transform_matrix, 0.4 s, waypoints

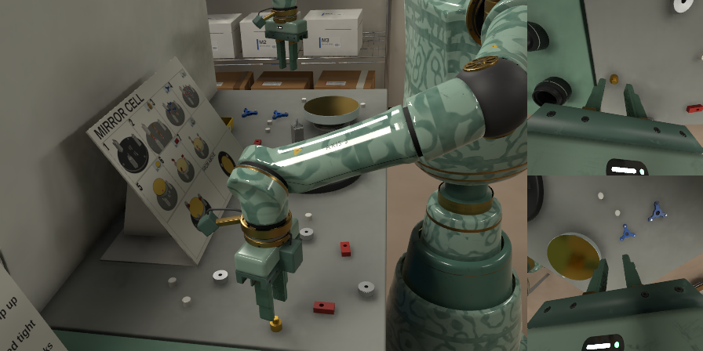R 385 -334 157, 0 0 -100, 72 -70 0, 27. L 490 485 50, 0 -1 -100, -50 -87 0, 34. Base. Camera 494 1086 587, -1 -88 -48, -100 5 -8
right matrix: 0.698 0.716 -0.003 0.385 0.716 -0.698 0.001 -0.334 -0.001 -0.003 -1.000 0.157; gripper: 0.027
left matrix: 0.867 -0.498 0.003 0.490 -0.498 -0.867 -0.005 0.485 0.005 0.003 -1.000 0.050; gripper: 0.034
base: 0.000 0.000 0.000

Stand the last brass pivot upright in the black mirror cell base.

right matrix: 0.698 0.716 -0.002 0.385 0.716 -0.698 0.000 -0.334 -0.001 -0.002 -1.000 0.157
left matrix: 0.867 -0.498 -0.004 0.491 -0.498 -0.867 0.001 0.486 -0.004 0.001 -1.000 0.015
